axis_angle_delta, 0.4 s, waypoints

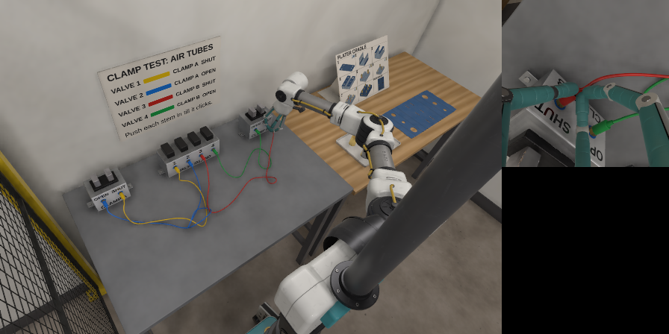R 712 -460 918, 23 8 -97, -35 94 0, 3, tips 0 -16 198, 3 1 200, -4 -2 200. Base. Camera -47 306 1955, 47 -42 -78, -59 -81 8

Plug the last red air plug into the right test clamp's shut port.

position: -0.1 0.0 0.1; rotation: 0.05 0.24 0.97 0.1; gripper: 2.4; thumb: 0.0 -0.2 0.2; index: 1.5 1.0 0.0; middle: -1.2 1.0 0.0
base: 0.0 0.0 0.0
